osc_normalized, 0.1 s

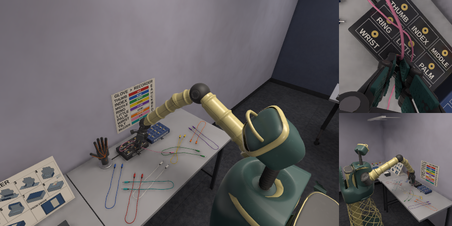R 925 -45 77, 25 17 -95, 55 -84 -1, 11. Base. Camera -8 565 1152, 58 -58 -58, -70 -72 3

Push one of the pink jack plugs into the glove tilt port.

[-0.003, -0.002, 0.000, 0.000, 0.000, 0.000, 0.99, 0.000, 0.000, 0.000]
